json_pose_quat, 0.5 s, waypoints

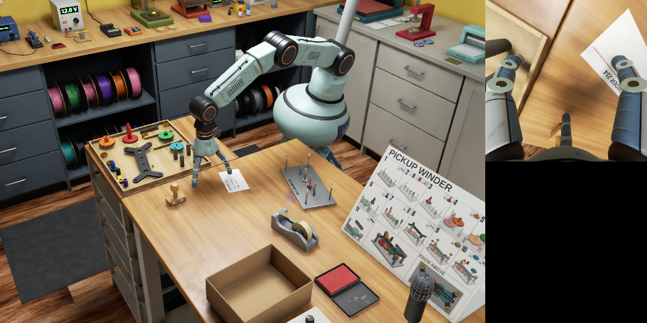R -250 -638 826, 0 0 -100, 89 -46 0, 142, tips 0 -82 147, 71 41 146, -71 41 146. Base. Camera 546 -1802 1824, -40 72 -56, 87 49 1
{"arm": {"position": [-0.250, -0.638, 0.826], "rotation": [0.001, -0.855, -0.519, -0.002], "gripper": 0.142, "thumb": [0.000, -0.082, 0.147], "index": [0.071, 0.041, 0.146], "middle": [-0.071, 0.041, 0.146]}, "base": [0.000, 0.000, 0.000]}

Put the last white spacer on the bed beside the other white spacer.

{"arm": {"position": [-0.263, -0.643, 0.826], "rotation": [-0.002, -0.855, -0.519, -0.001], "thumb": [0.000, -0.083, 0.146]}}
